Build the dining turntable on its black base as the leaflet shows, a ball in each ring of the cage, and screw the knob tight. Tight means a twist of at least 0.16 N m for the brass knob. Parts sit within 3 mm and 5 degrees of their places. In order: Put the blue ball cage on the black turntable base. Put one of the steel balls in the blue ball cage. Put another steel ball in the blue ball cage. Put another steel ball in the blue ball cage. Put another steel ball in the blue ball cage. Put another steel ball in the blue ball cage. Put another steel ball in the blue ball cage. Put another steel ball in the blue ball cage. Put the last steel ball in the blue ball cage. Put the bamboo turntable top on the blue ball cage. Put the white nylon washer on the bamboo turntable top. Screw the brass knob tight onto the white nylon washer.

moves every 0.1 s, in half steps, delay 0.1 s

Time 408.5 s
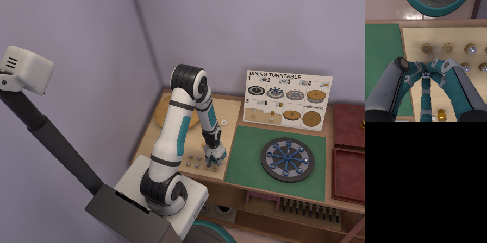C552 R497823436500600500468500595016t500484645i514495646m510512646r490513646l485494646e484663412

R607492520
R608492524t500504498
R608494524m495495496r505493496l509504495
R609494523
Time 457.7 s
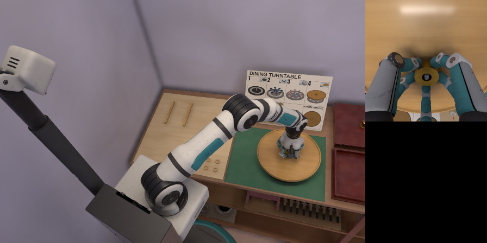C552 R581821435499600500468500595036t500475646i525492646m516521646r484521646l477492646e518687397

R500510500
R500502500
R502498499
hold
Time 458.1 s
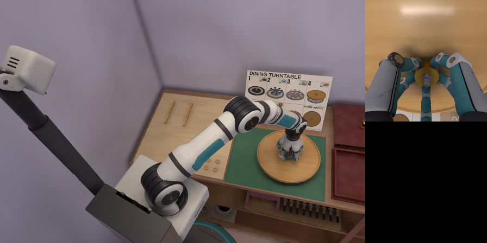C552 R581824435499600500468500595036t500475646i525492646m516521646r485521646l477492646e519690397

hold
R500500500t500510495i485505492m487488492r512488492l514505493
R499498498t500503499i495502498m495496498r504496498l505502498
Rt500499500i500500501m500501500r499500500l499500500
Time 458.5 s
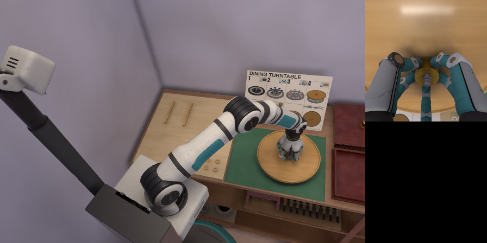C552 R581824435499600500468499595036t500475646i525492646m516521646r485521646l477492646e519691397

Ri501500500
Rt500499500m500500499r500501500l499500500
Ri500500499m500500499r500501500
Rt500497500i502499500m501502500r499502500l497499500
R497496499t500494500i505498500m502505500r497505500l494498500
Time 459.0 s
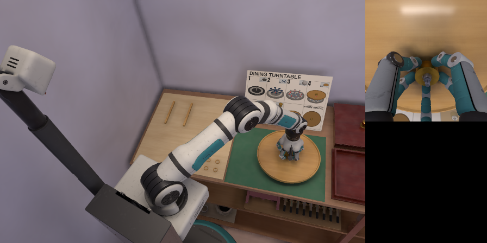C552 R581824435499600500468499595040t500473646i527491646m518523646r483523647l475492646e519691397

R498478501i506498500m502505500r497504500l494498500
R498460501i504499500m502503500
R500446500t500498501m501501500l497499501
R499446498499500498500
